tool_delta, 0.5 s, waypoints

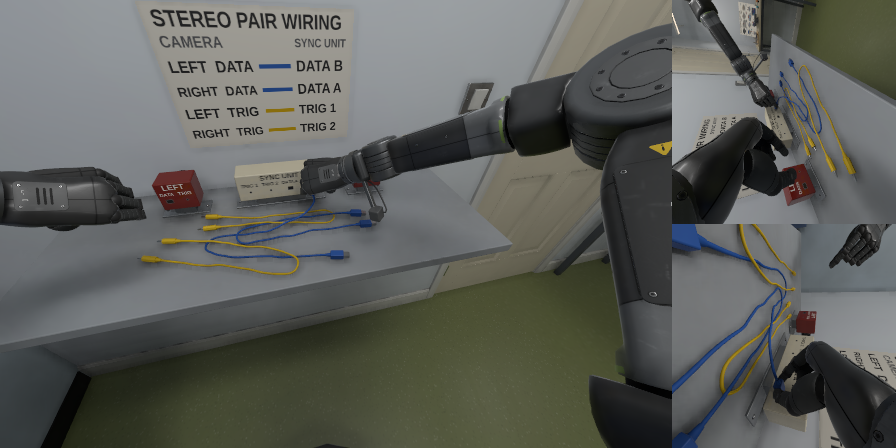R -51 341 523, -26 66 70, -95 -4 -31, 2, tips 15 34 124, 16 59 125, 7 45 62, -10 44 56, -22 42 51. L -342 262 310, -17 70 69, -97 1 -25, 10, tips 15 -29 124, 15 -65 125, 6 -44 74, -10 -40 66, -22 -39 60. Base. Camera 396, 2 65 76, 100 -3 0

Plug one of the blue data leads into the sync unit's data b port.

R497500503500500500498t502526489i504475488m500500501r500500500l500500500 L500500500500500500501t500500500i499499501m500500500r500500500l500500500 B500500500
